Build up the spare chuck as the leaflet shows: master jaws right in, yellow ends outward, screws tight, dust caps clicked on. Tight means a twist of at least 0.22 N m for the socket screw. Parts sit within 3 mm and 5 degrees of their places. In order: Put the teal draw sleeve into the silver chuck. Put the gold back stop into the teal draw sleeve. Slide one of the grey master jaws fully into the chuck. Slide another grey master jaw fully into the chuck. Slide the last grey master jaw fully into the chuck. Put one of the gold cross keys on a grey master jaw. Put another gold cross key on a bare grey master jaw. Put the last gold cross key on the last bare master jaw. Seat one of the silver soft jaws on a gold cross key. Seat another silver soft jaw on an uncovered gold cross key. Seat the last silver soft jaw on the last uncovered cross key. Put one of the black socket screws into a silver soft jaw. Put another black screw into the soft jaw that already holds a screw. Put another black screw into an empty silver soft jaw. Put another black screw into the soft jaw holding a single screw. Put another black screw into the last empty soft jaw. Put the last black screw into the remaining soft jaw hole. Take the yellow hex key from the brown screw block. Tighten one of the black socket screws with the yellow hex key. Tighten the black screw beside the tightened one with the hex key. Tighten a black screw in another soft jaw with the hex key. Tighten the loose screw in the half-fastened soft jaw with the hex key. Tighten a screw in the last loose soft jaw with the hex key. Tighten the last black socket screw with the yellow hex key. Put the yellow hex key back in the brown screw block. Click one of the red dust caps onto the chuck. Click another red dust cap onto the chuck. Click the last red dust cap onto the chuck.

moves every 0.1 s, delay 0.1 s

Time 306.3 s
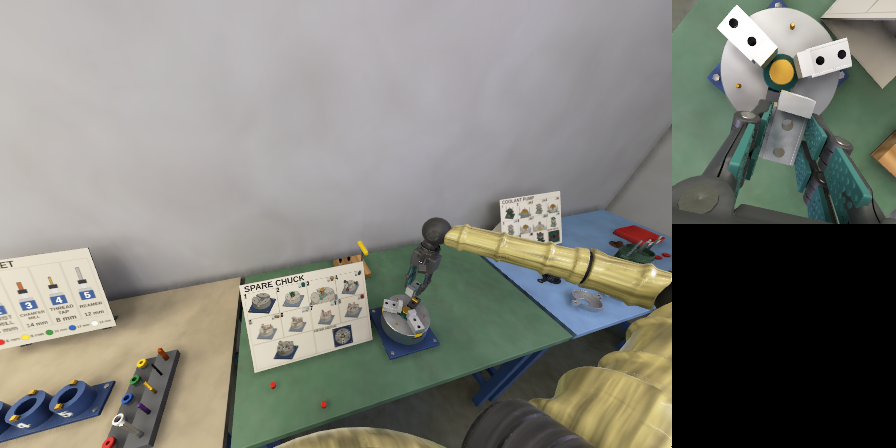C534 R575661388489599492432499574033e666585312

R501516497499498499500
R499506499
R498500499
hold
hold
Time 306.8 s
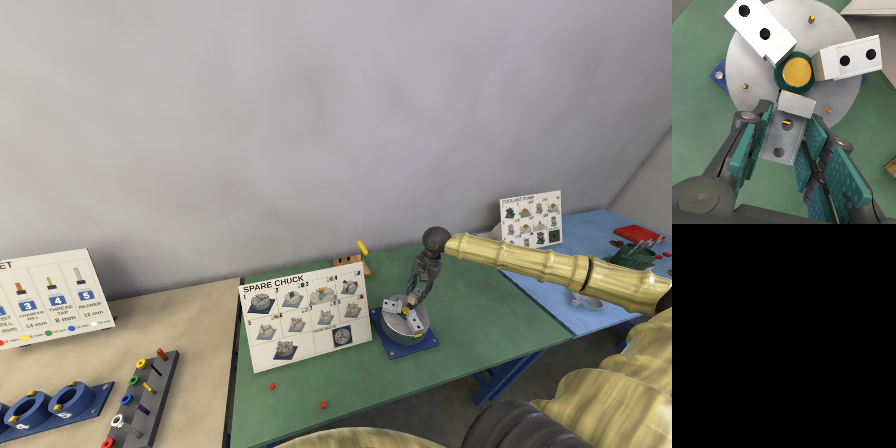C534 R576667387490599491430500572033e666587310

hold
hold
R500500500
hold
hold
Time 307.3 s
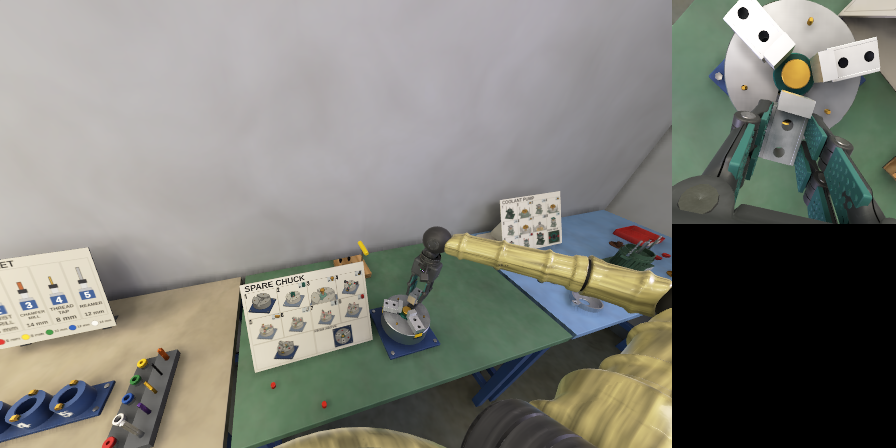C534 R577667387491599491430500572033e667587310

hold
hold
R499499499
R499501499
R499503499
R500503500501500499500
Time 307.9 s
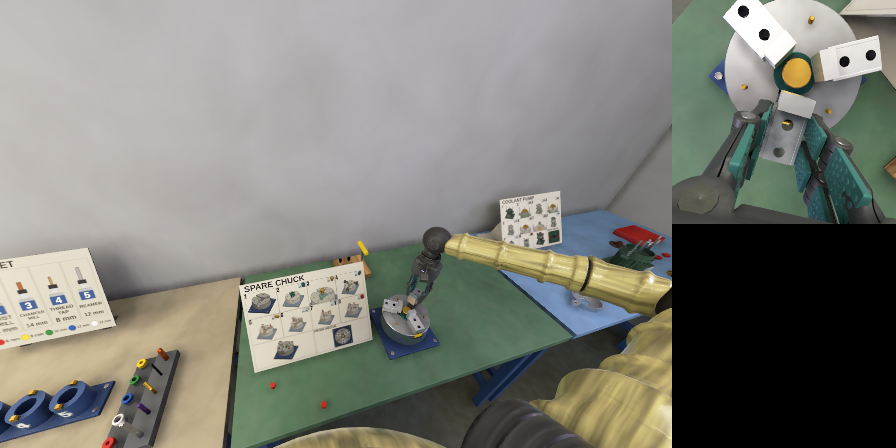C534 R577668387491599491430500572033e667587310

R500504500
R499504499500499500500
R499504499
R499504500500500500500
R500504500
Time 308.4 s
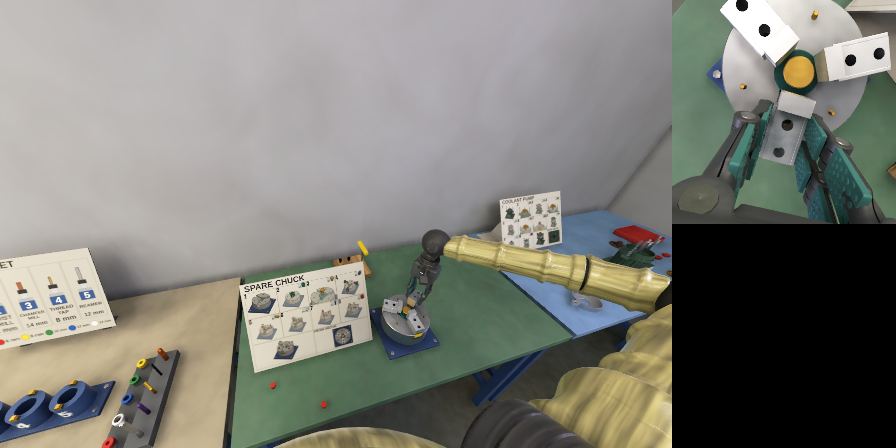C534 R577670387491599491429500571033e667586311

R500505499
R499505499
R499504500
R499504500
hold
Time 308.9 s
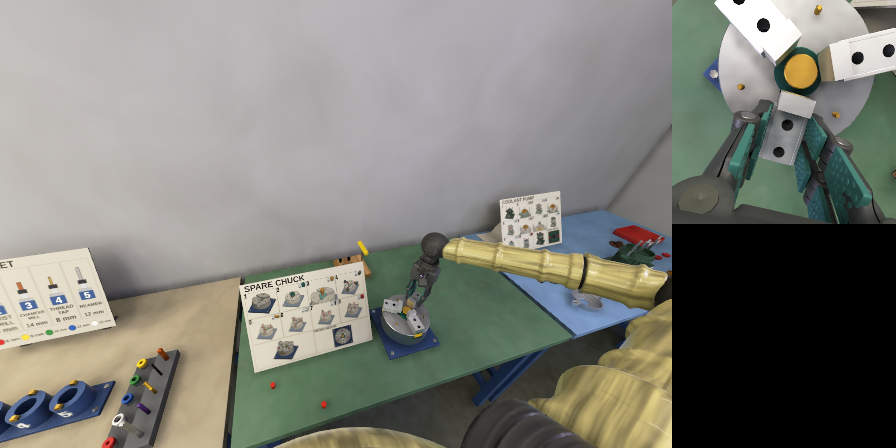C534 R577673387491599491430500571033e666584313

hold
R499501500500500500512
hold
hold
hold
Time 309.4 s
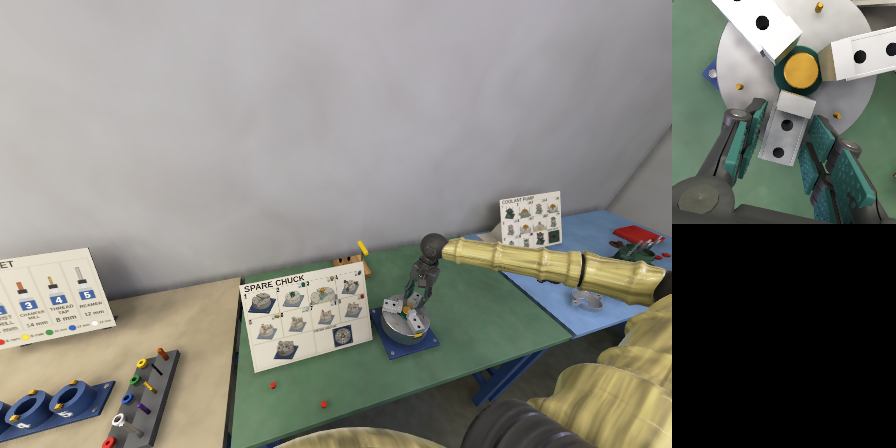C534 R577674387492599491430501571046e666582314

R500497499
R499489500500501500500
R497481502500503500500
R488477509501509499500
R478477516501514499500e486456528
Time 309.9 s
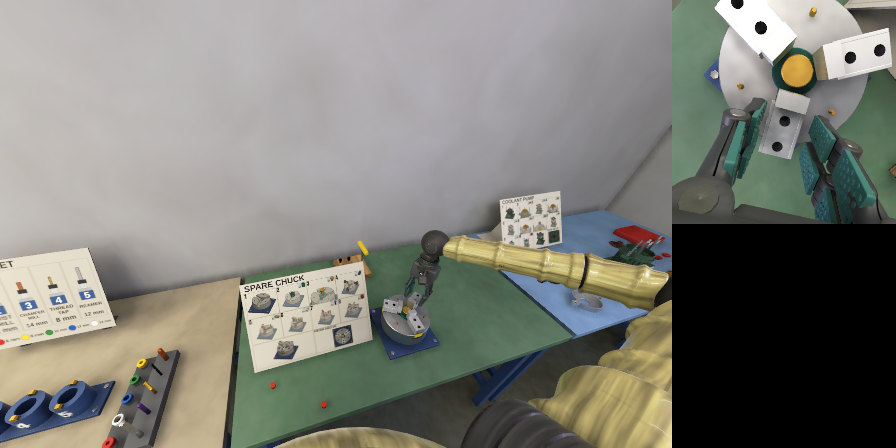C534 R576670387491599491431500573046e666585312

R471480522500519498500e477444538
R467488524500523498500
R465491525501524499500
R463493528501528499500
R459496531501534498500
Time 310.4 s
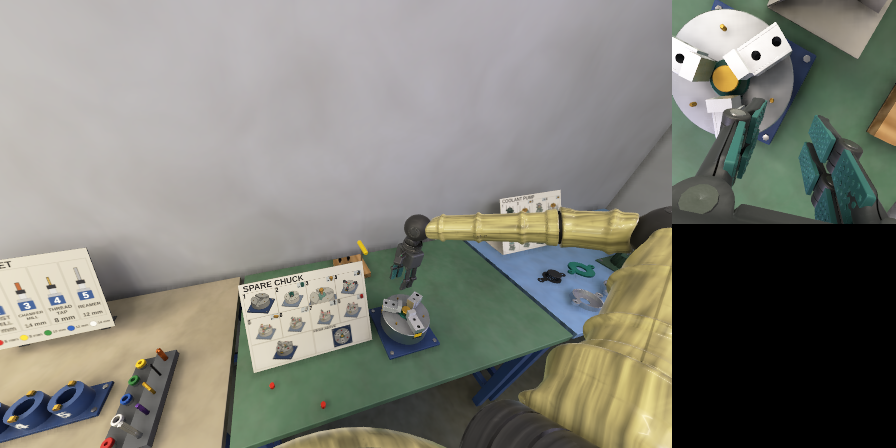C534 R561661399492600496461501592046e652557331

R456499534501538497500
R455501536500541497500
R455503537500542498500
R453506538500542498500
R453513537500541497500
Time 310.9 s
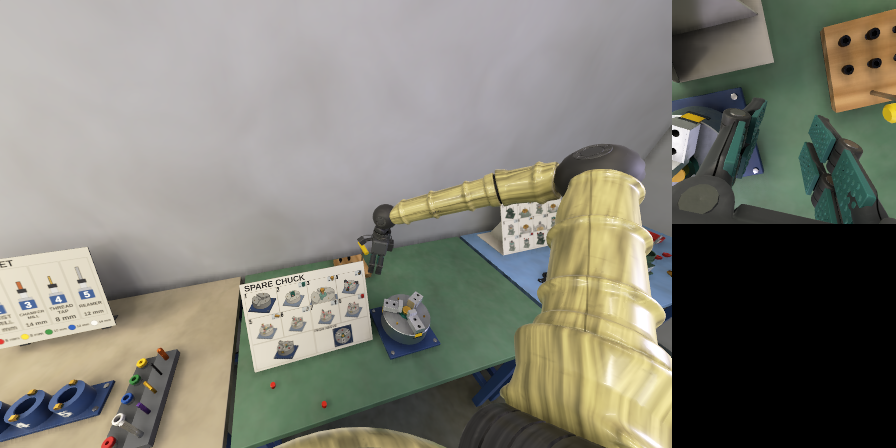C534 R539660417496600501530501595046e623539356

R454521535499538498500
R462529530499532499500
R476535520500524499500
R488536510500516499500
R495528503501508500500
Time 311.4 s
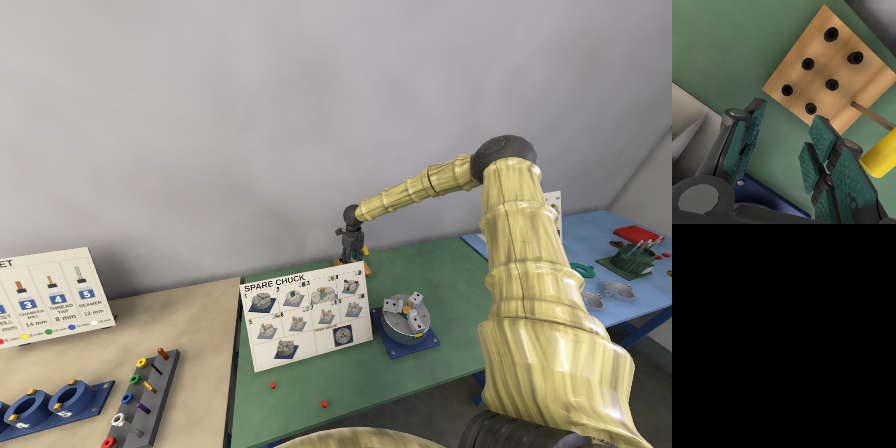C534 R518672434500600499581500559046e591541373

R499518500
hold
R501502500
R500500500
hold
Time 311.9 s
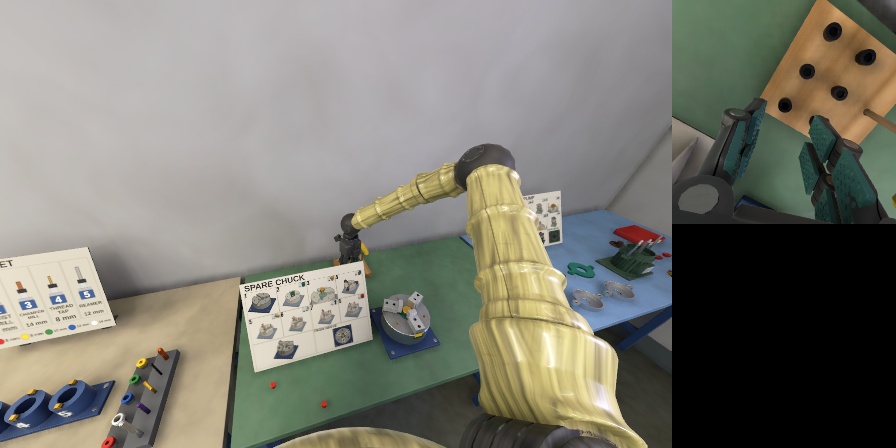C534 R516681435500600500585500553046e586546376

hold
hold
R501499499
hold
hold
hold
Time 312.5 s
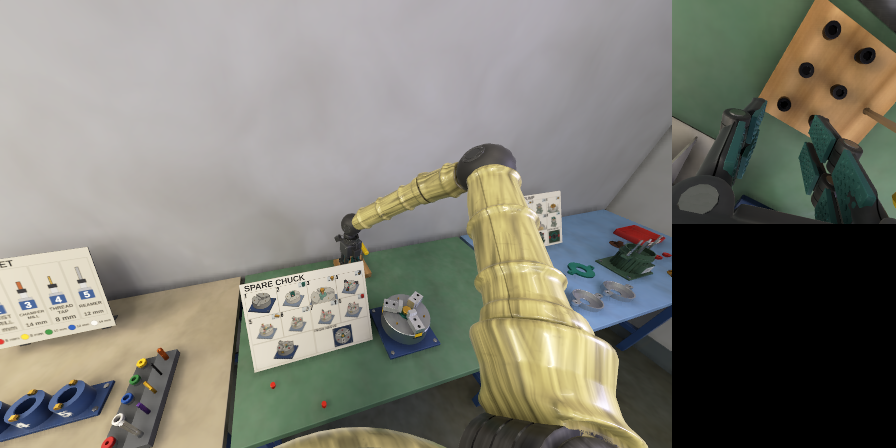C534 R517681435500600500585500553046e587546376

R497509499500501500488
R495518499
R496523499500501500500
R499520500
R500512499
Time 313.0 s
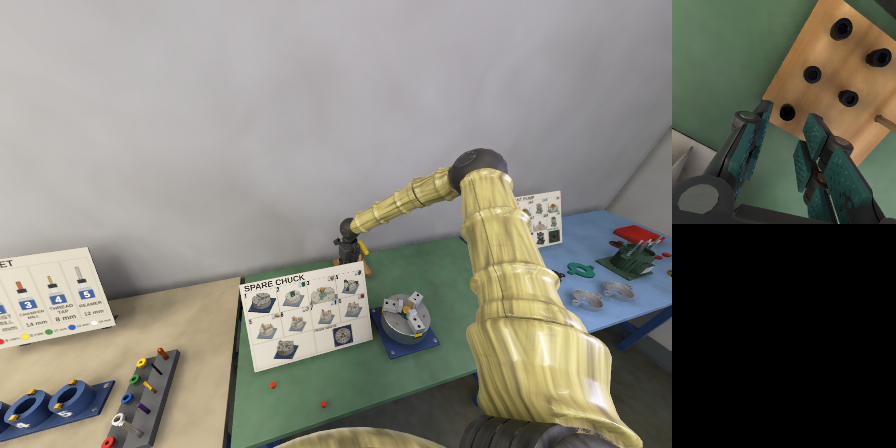C534 R515688435500600500585500552034e584550377

R500503499
hold
hold
R499500500500500500466
hold
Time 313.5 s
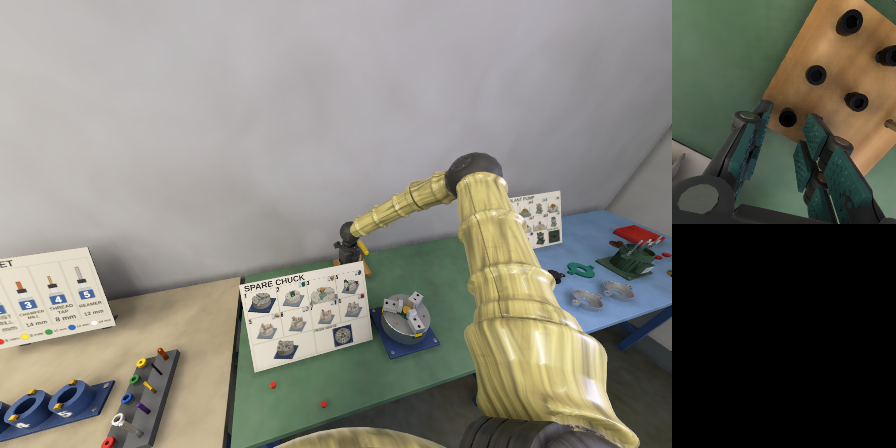C534 R516691435500600500585500552034e583551378

hold
R500499499
hold
hold
R500497500
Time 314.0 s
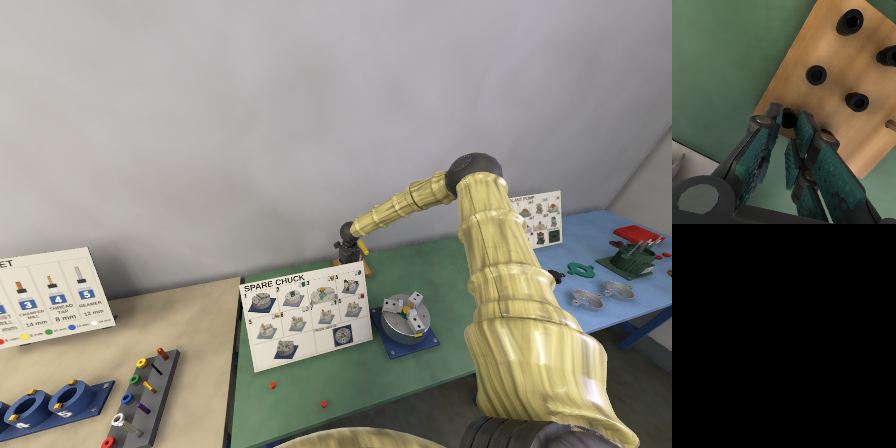C534 R516691435500600500585500552015e583552378

R499489500
R499479499
R500465499500501500500
R501453498
R504444498499502500500
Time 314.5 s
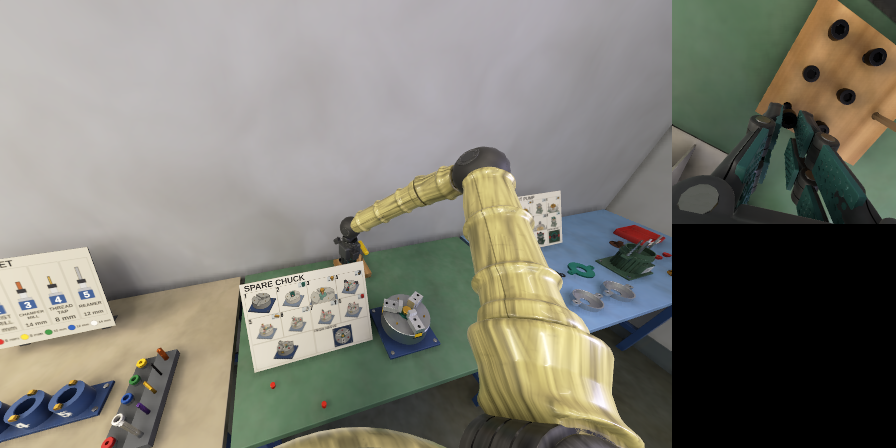C534 R516682435500600501586500551015e586546376

R508441495499503499500
R516441491500504499500
R524447485500504499500
R537462478499505500500
R546478471499505500500
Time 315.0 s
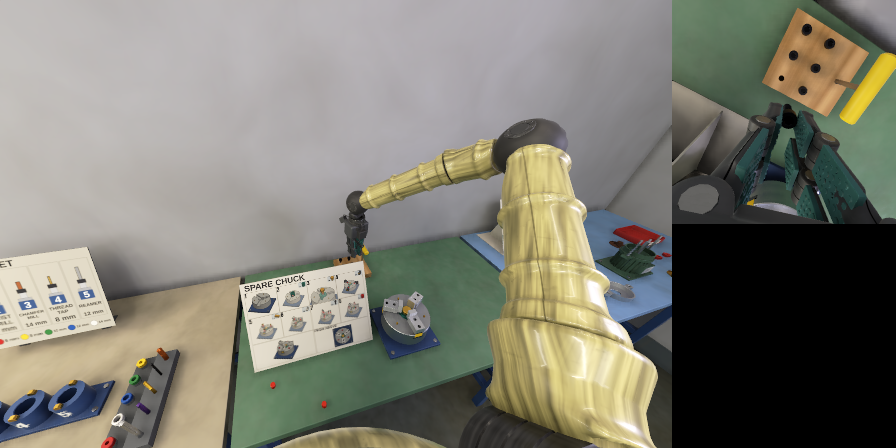C534 R523652431500600501589499546015e601530365

R549491464499505499500
R546498458499505499500
R540500452499505499500
R535499448499505499500e546504463
R529499449499505499500
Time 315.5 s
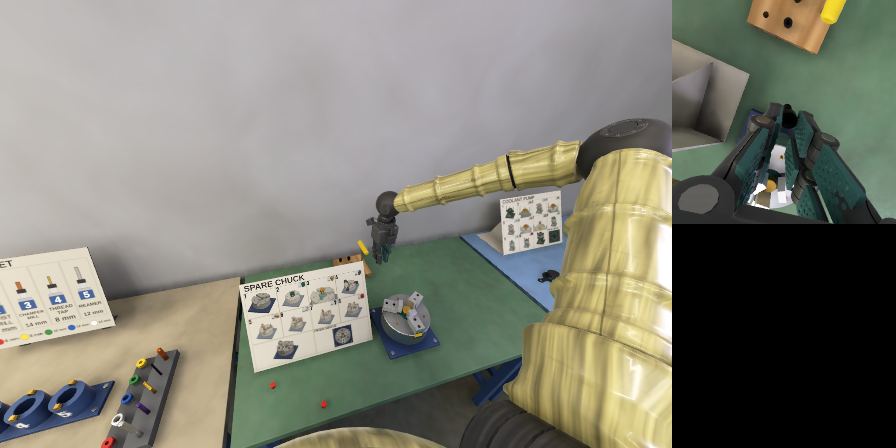C534 R547646411500600501593500538015e629529346

R524500452499505499500
R520501455499504499500
R517501458499503499500
R515502459499503499500e516495474
R514503461499503499500e499469480
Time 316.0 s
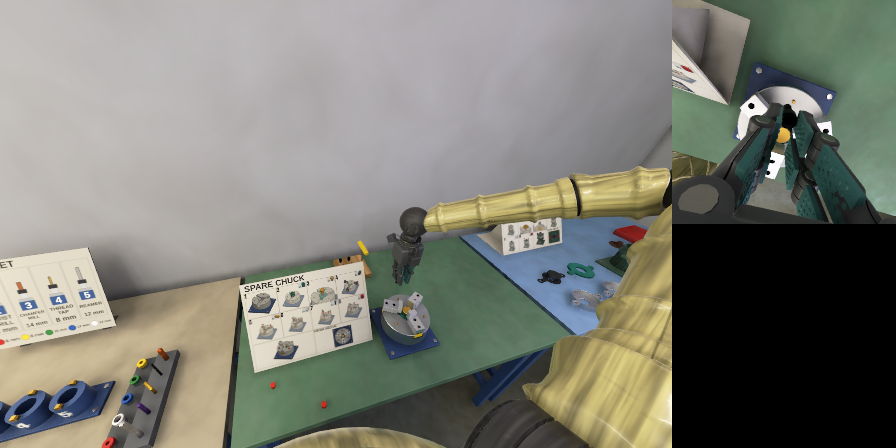C534 R559647386500600501595500530015e649536327

R513503464499502499500e489456484
R511505466499502499500e482453488
R511508468499502499500e474451493
R511514471500502500500e468455501
R510521476500502500500e466466512
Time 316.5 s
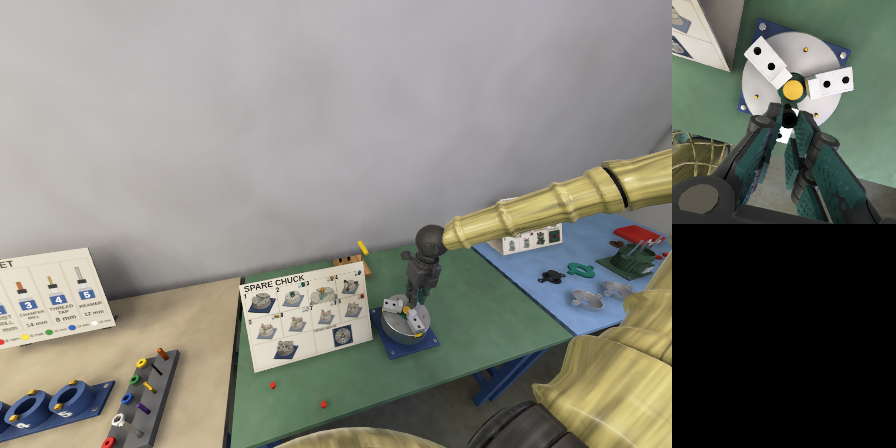C534 R567650368501600501596499526015e643514319

R507522486e468478519
R503517495e473488519
R499508499e484494512
hold
R500499499
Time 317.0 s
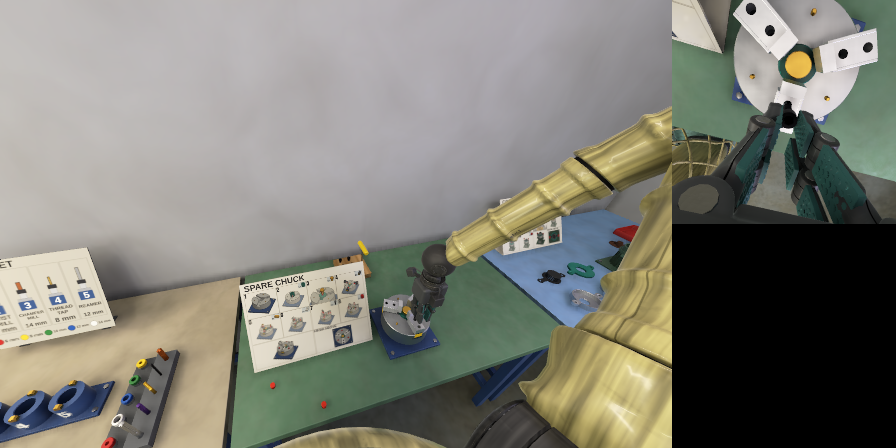C534 R570660361501600500597499525015e629503326

hold
hold
R500502500501500499500e491496504
R500504499e484492508
R500505498e483492510
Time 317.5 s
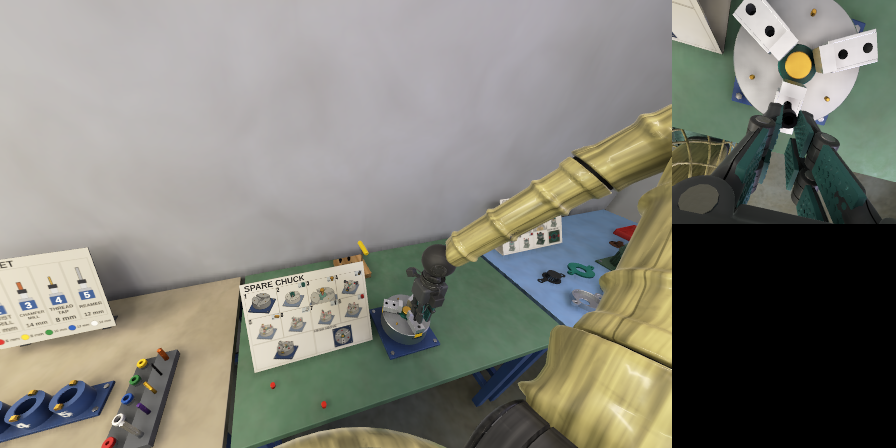C534 R570660361501600501597499525015e627502327

R500505499501500500500e485494510
R500505500e491498507
R500505500
R499505499
R499505499
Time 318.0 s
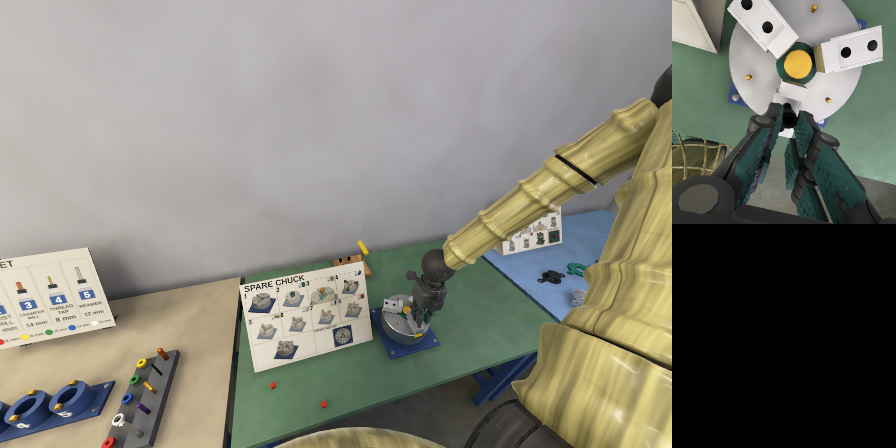C534 R570663361502600502597498525015e621501332

R500505500
R500505500
R500505500
R500505500
R499505500
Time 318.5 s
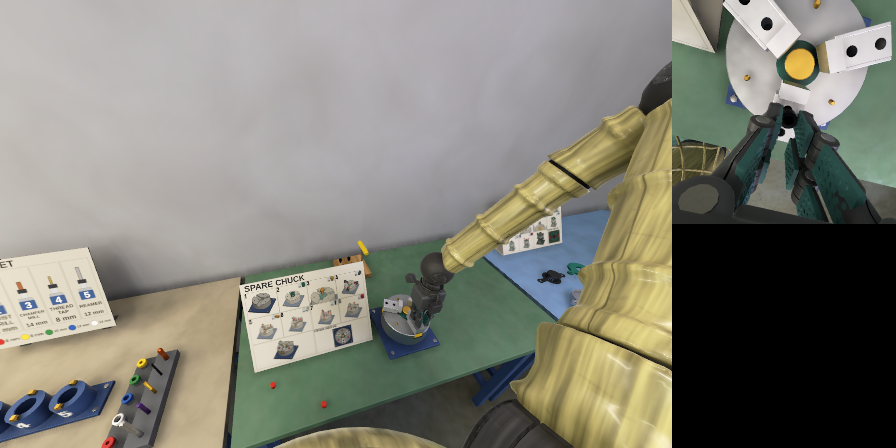C534 R570666361501600502597498525015e621503334

R499505499
R500505499
hold
hold
R500499500
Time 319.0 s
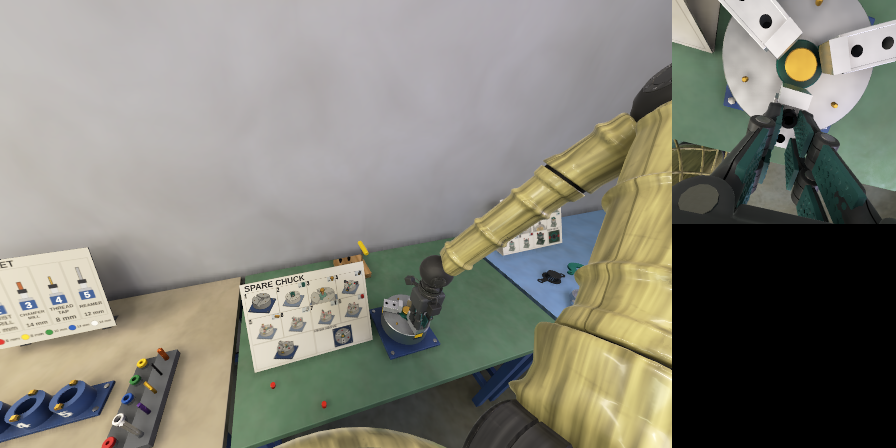C534 R570668361501600503597498525015e622505335

hold
hold
hold
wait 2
R500500499500500500519
hold
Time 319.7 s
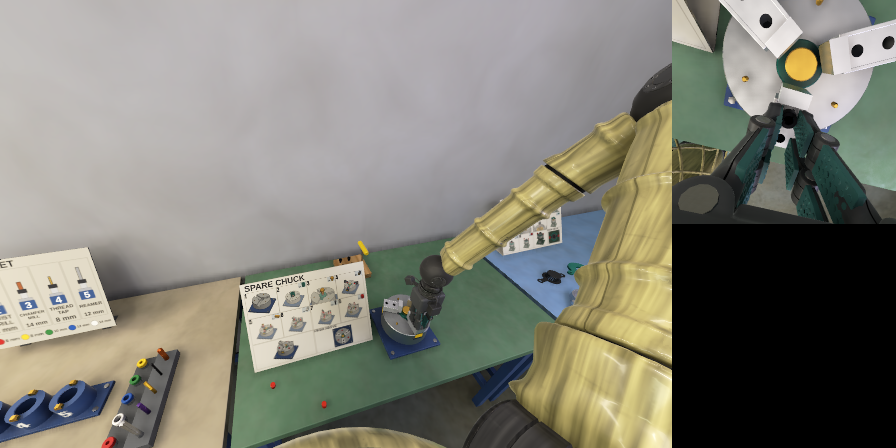C534 R570668361501600502597498525015e622505336

hold
hold
R499493500
R499483500
R499477500
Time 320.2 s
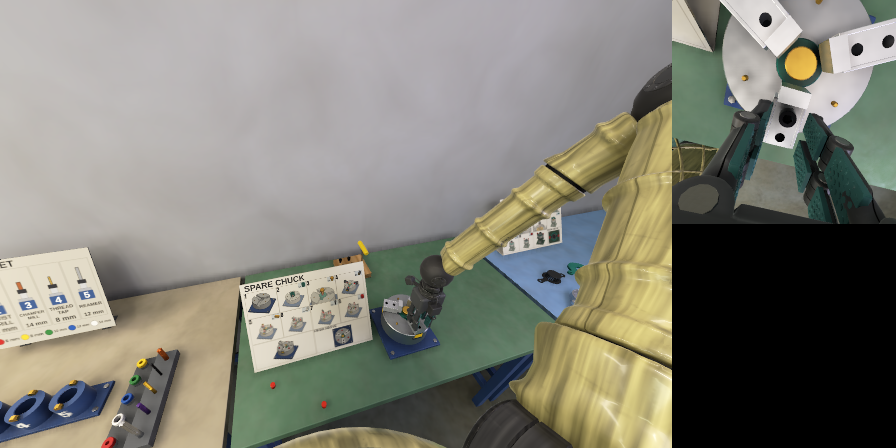C534 R570668361501600502597498525034e622504335

R499477499
R499484499
R500493500
hold
R500500500
